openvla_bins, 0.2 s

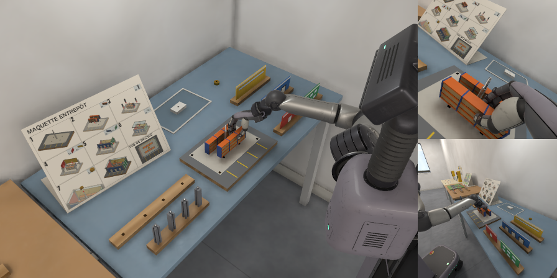R 95 -14 1447, -25 87 42, -78 -44 44, 15, tips 13 26 104, 18 54 105, 3 54 105, -11 53 102. Base. Camera 1809, -1 -72 -69

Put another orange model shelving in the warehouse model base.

128 130 130 132 125 127 1 128 128 128 128 128 128 128 128 128 128 128 128 128 128 128
